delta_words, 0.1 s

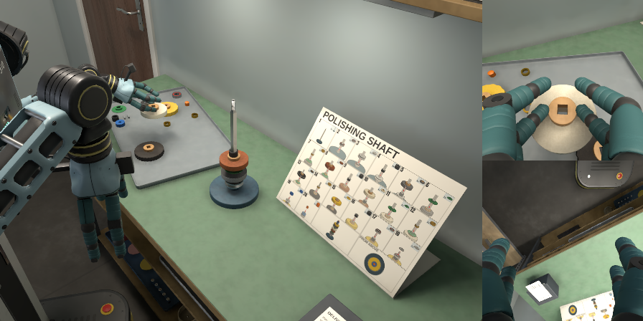R -208 459 451, 0 100 0, -20 0 98, 112, tips 19 -66 131, 19 66 131, -19 66 131, -19 -66 131. L -294 653 1198, 80 54 26, 31 0 -95, 25, tips 19 21 131, 19 -20 131, -19 -24 133, -19 24 133. Base. Camera 812, 0 60 80, 100 0 0

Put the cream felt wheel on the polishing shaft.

R right 0 L right 44 up 34 near 40 cw 10 open 1t500500500i500500500m500509497r500491497 B500500500
